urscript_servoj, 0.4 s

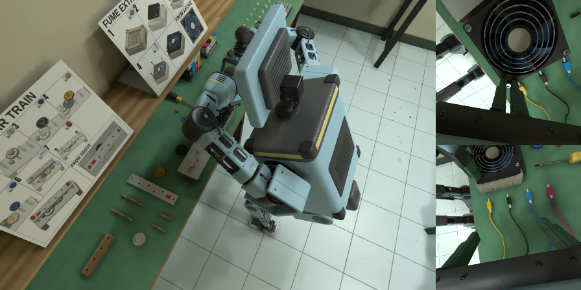R joints 108 70 -62 116 112 -82 -44, 451 -264 904, 1 50 -86, 100 0 1, 110. L joints 147 -6 -102 93 113 -75 139, 394 -115 878, 0 0 -100, 70 -71 0, 8. Torso joints 297. Base. Camera 119 595 1892, 21 -43 -88, -90 -43 0
servoj([1.8868, 1.2301, -1.0760, 2.0311, 1.9541, -1.4340, -0.7704]) # right
rq_move(0) # right
servoj([2.5634, -0.1069, -1.7796, 1.6264, 1.9637, -1.3124, 2.4207]) # left
rq_move(236) # left
set_torso([0.297])
set_base([0.000, 0.000, 0.0000])

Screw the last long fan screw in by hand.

servoj([1.8857, 1.2297, -1.0769, 2.0306, 1.9532, -1.4331, -0.7710]) # right
servoj([2.4711, -0.0902, -1.6959, 1.6291, 1.8674, -1.4029, 1.6097]) # left
rq_move(237) # left
set_base([0.000, 0.000, -0.0001])
